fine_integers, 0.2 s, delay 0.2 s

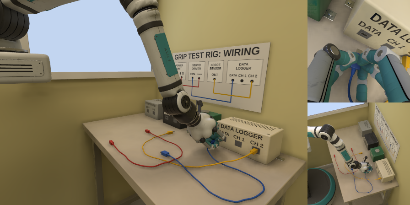R 655 -345 50, 75 -11 -65, -36 -89 -26, 9, tips 0 -12 141, 7 -3 139, 7 8 141, -2 15 142, -13 -11 143. Camera 100 -670 315, 61 77 -20, 79 -62 1
65537,-34514,4962,-26899,6935,-12742,900,0,-1168,14122,683,-301,13879,660,799,14072,-240,1526,14242,-1296,-1149,14300

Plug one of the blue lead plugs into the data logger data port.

66172,-34565,5054,-26724,6964,-12823,0,0,-638,13799,39,-68,13449,-38,-100,13365,82,-88,13322,17,63,13293
